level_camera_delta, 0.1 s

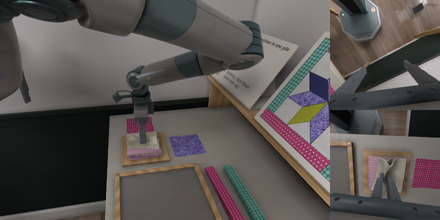R -82 542 689, 0 100 0, -8 0 100, 12. L -604 405 767, 0 100 0, -99 0 15, 128. Base. Camera 598, 1 51 86, 100 -1 0

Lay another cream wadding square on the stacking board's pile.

R500501498501500500504 L500500500 B500500500
